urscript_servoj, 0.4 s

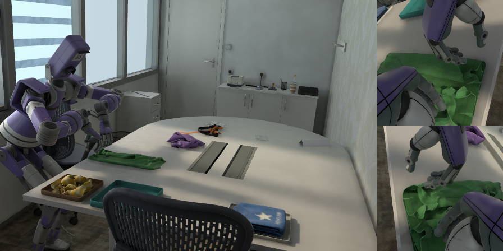R joints 96 44 -83 142 47 -81 52, 344 -43 62, -13 -12 -98, 72 67 -18, 31, tips 15 24 124, 21 69 125, 4 69 125, -13 70 122. L joints 102 55 -88 143 50 -72 49, 353 88 64, -13 12 -98, -73 66 17, 30, tips 15 -25 125, 21 -69 125, 4 -70 125, -12 -70 121. Torso joints 330. Base. Camera 1343 -1914 782, -22 94 -26, 97 24 6
servoj([1.6757, 0.7691, -1.4528, 2.4700, 0.8263, -1.4058, 0.9086]) # right
rq_move(174) # right
set_thumb([0.015, 0.024, 0.124]) # right
set_index([0.021, 0.069, 0.125]) # right
set_middle([0.004, 0.069, 0.125]) # right
set_ring([-0.013, 0.070, 0.122]) # right
servoj([1.7761, 0.9622, -1.5374, 2.4957, 0.8775, -1.2535, 0.8528]) # left
rq_move(175) # left
set_thumb([0.015, -0.025, 0.125]) # left
set_index([0.021, -0.069, 0.125]) # left
set_middle([0.004, -0.070, 0.125]) # left
set_ring([-0.012, -0.070, 0.121]) # left
set_torso([0.330])
set_base([0.000, 0.000, 0.0000])

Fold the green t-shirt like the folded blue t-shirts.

servoj([1.6628, 0.7440, -1.4619, 2.4663, 0.7989, -1.4213, 0.9343]) # right
servoj([1.7578, 0.9465, -1.5462, 2.5054, 0.8430, -1.2665, 0.8820]) # left
set_thumb([0.016, -0.025, 0.124]) # left
set_base([0.000, 0.000, 0.0001])
